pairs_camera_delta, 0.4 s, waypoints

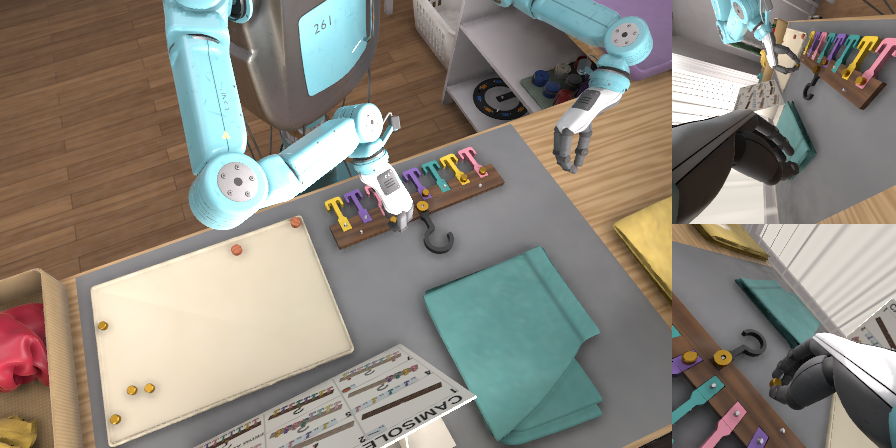R 115 -12 940, 5 49 87, 54 72 -44, 7, tips 15 35 124, 24 58 125, 6 55 125. L 454 -118 886, 22 83 51, 86 -41 31, 10, tips 15 -34 124, 21 -59 125, 4 -59 125. Base. Camera 880, -5 -49 -87

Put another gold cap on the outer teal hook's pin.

R: position x=+88 y=-63 z=+40 rotation rx=+0.0 ry=+0.1 rz=-0.1 grip=-7 thumb thumb_x=+1 thumb_y=+7 thumb_z=-2 index index_x=-1 index_y=-4 index_z=-1 middle middle_x=+0 middle_y=-2 middle_z=-1 | L: position x=+0 y=+0 z=+0 grip=+1 thumb thumb_x=+0 thumb_y=+0 thumb_z=+0 index index_x=+0 index_y=+0 index_z=+0 middle middle_x=+0 middle_y=+0 middle_z=+0
